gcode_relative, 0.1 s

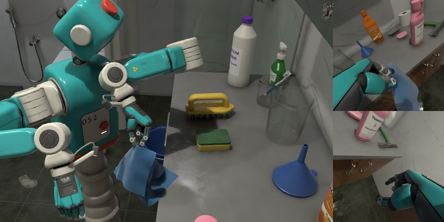R 361 -191 104, 3 8 -100, 94 -34 0, 15, tips 10 13 82, 9 48 83, 4 29 49, -7 26 43, -14 26 39. L 311 -15 154, 23 -39 -89, -76 -64 8, 0, tips 11 -27 81, 11 -36 82, 4 -30 41, -7 -29 37, -15 -28 33. Camera 789 -336 654, -62 53 -58, 65 76 1

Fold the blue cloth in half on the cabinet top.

T1 G91 G1 X0.0 Y0.0 Z0.0 A0.0 B0.0 C0.0 S15.1
T2 G91 G1 X2.2 Y5.8 Z16.7 A-0.7 B-1.4 C1.8 S0.0
